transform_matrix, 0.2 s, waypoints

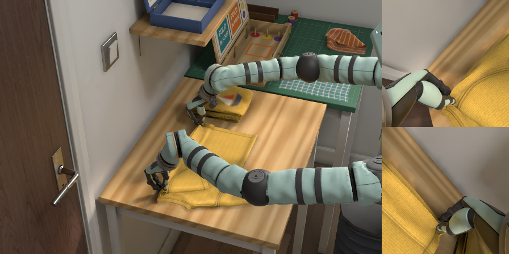R 712 -174 21, -17 -1 -98, 98 -1 -17, 0, tips 12 30 105, 18 41 105, 4 41 106. L 711 158 22, -17 0 -99, -99 -1 17, 1, tips 13 -28 105, 18 -42 105, 5 -41 104. Base. Camera 148 1362 1268, 28 -74 -61, -94 -35 -1
right matrix: 0.006 0.985 -0.173 0.712 1.000 -0.007 -0.006 -0.174 -0.007 -0.173 -0.985 0.021; gripper: 0.000; thumb: 0.012 0.030 0.105; index: 0.018 0.041 0.105; middle: 0.004 0.041 0.106
left matrix: 0.006 -0.985 -0.171 0.711 -1.000 -0.006 -0.003 0.158 0.002 0.171 -0.985 0.022; gripper: 0.001; thumb: 0.013 -0.028 0.105; index: 0.018 -0.042 0.105; middle: 0.005 -0.041 0.104
base: 0.000 0.000 0.000

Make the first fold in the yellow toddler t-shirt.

right matrix: 0.006 0.985 -0.172 0.713 1.000 -0.007 -0.006 -0.174 -0.007 -0.172 -0.985 0.021; gripper: 0.017; thumb: 0.013 0.020 0.104; index: 0.018 0.059 0.106; middle: 0.003 0.060 0.106
left gripper: 0.016; thumb: 0.013 -0.019 0.104; index: 0.018 -0.059 0.105; middle: 0.004 -0.057 0.105
